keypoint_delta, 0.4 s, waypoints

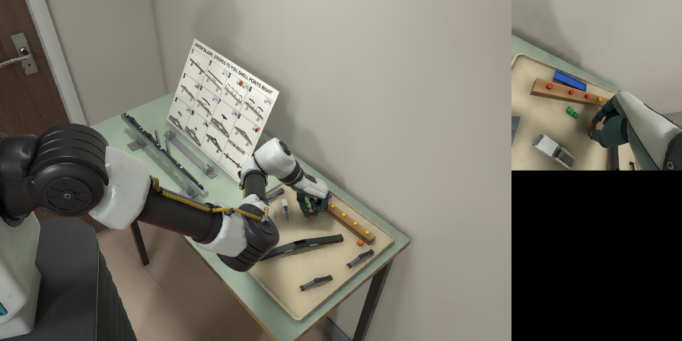R 149 884 782, 3 98 -21, 99 0 17, 1, tips 15 34 125, 16 57 126, 7 44 74, -10 40 66, -22 39 60. Base. Camera 916, 0 68 73, 100 0 0

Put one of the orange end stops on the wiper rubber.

R405467525514498491503499497t501513495i502488495m500500495r500500495l501501496 B500500500
